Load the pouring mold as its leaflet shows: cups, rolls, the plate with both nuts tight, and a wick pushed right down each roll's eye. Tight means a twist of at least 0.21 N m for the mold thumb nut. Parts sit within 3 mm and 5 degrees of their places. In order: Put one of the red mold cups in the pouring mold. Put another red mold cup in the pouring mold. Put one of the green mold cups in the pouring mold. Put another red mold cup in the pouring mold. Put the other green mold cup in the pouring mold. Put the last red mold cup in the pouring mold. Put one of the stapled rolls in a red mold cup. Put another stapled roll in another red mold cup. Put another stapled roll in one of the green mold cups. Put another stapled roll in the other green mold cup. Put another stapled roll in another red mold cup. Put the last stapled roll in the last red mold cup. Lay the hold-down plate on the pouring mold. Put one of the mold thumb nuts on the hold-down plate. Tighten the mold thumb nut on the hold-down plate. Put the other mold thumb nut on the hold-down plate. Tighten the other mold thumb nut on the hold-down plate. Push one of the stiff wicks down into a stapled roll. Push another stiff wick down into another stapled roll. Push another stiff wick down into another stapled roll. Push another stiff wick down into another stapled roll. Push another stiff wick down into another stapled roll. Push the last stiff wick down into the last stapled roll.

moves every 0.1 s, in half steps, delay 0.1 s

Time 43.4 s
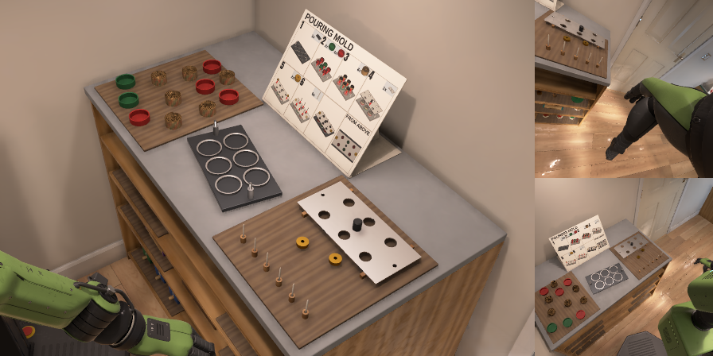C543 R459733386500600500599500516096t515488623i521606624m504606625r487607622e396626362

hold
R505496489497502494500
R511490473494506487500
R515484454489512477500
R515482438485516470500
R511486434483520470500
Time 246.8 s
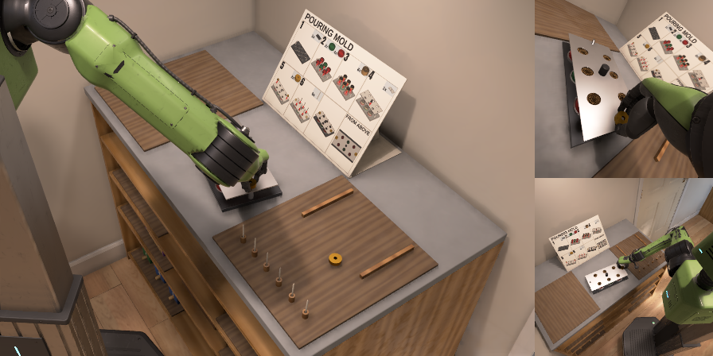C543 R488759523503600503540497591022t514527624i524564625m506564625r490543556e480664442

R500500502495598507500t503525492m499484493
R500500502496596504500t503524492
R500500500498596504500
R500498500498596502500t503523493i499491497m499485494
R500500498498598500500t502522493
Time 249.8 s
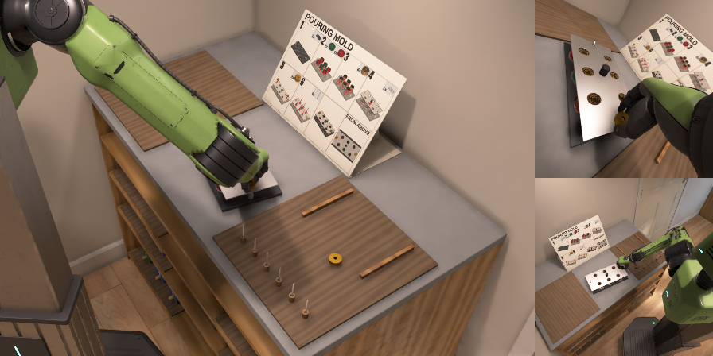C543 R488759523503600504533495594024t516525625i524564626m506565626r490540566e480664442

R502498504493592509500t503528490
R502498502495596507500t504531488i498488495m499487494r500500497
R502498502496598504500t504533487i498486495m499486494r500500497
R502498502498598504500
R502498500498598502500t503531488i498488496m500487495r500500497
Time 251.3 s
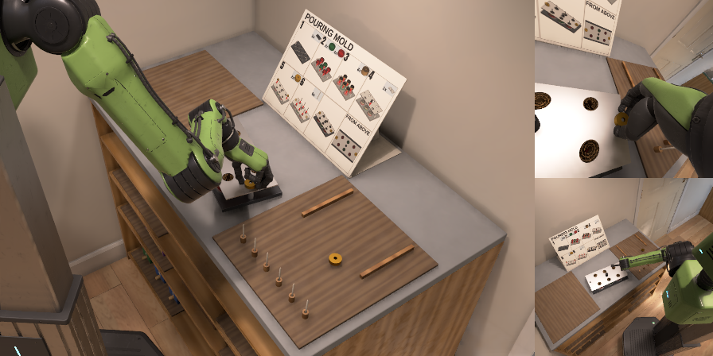C543 R489758523496600499600503494029t515523624i524567625m506567625r490540559e464686453

R496502500502404498500t500499500i500504500r500500505
R496500500504404496500i500502500r500500504
R496500500506404495500t500506500i500496500m501495500r500500503
R498502498507404493500t500511500i500490500
R498500496509410493500t500506500i500496500m500495500
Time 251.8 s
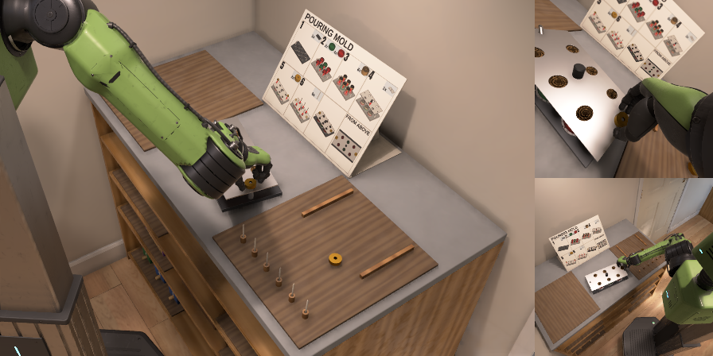C543 R488759523500600499568500573035t515521624i524571625m506572626r490540565e476670443

R500498498508444495500t500499500i500495500m500494500
R502500500502486500500t500507498i499497499m500497499
R502502504496536504500t501522493i498490497m500491496r500500497
R502500502493574507500t503536486i498484494m499486493
R502498502493592507500t505539483i498483494m499484493r500500497
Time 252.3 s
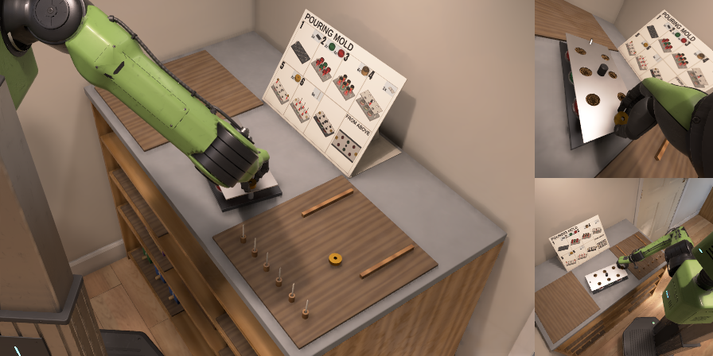C543 R488759523502600503542496591023t515526624i523563625m507565625r490540566e479665442

R502500502495596507500i497483494m499484493r500500497
R502498502496596504500r500500497
R502498502498596504500t505535485i497484494m499486493r500500497
R502500500498598502500t505532488i498485495m500487495r500500497
R502500500498598498500t504529489i498487496m500489496
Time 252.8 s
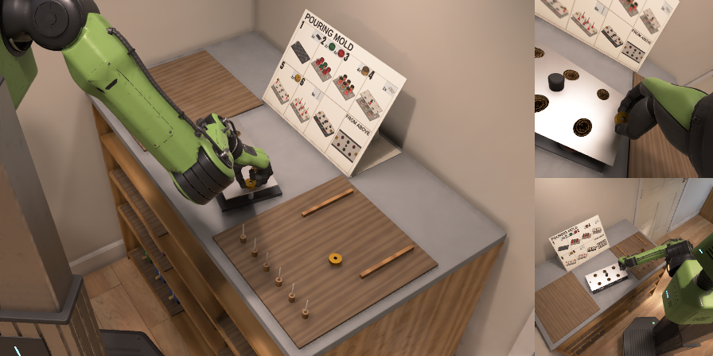C543 R489759523496600500596504528021t514527624i523563625m506564624r490540561e469680447

R500498500498596496500t504527491i498489497m500491497r500501497
R498500500497590494500t503520494i499492497m500493497r500501498
R498500500497556494500t501507499i500497499m500497499r500500501
Rt500499500i500500499m500500499
R500500500500504500500t501497500i500501500m500501500
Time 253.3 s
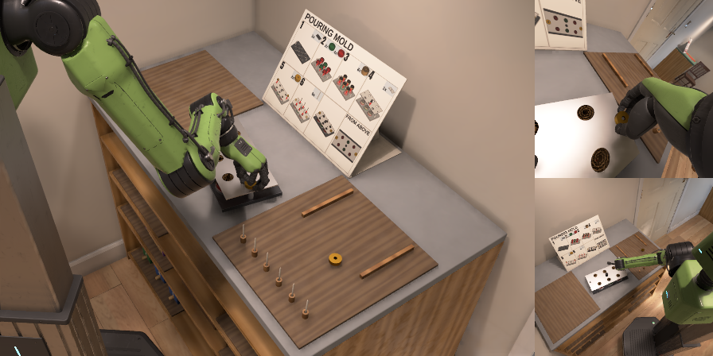C543 R489759523499600500588501453022t514527624i524564625m506565625r490541557e460692463

Rt501497500i500503500m500502500
Rt501496500i500504500m500504500
Rt501494500i499508500m500508500r500499503
Rt500496500m500506500r500499505
Rt500498500m500503501r500500505
